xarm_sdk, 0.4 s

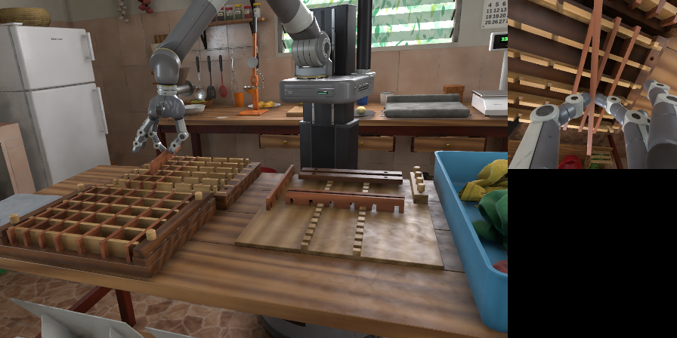R 558 -284 136, 6 -11 -99, 50 -86 13, 3, tips 0 -15 175, 30 95 176, 0 12 177, -30 95 176. Base. Camera 1355 626 418, -78 -55 -30, -56 82 -6
arm.set_servo_cartesian([558.1, -283.7, 136.3, 172.6, 0.1, 30.1])
arm.set_gripper_position(19)
arm.move_thumb(0.0, -14.5, 174.7)
arm.move_index(30.3, 95.0, 176.4)
arm.move_middle(0.0, 12.2, 176.8)
arm.move_ring(-30.3, 94.8, 175.8)
base.move(0.0, 0.0, 0.0)

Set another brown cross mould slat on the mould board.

arm.set_servo_cartesian([578.8, -381.2, 127.9, 170.8, -0.2, 17.1])
arm.set_gripper_position(0)
arm.move_thumb(0.0, 5.4, 164.9)
arm.move_index(30.3, 95.5, 176.3)
arm.move_middle(0.0, -19.6, 159.3)
arm.move_ring(-30.3, 95.6, 175.6)
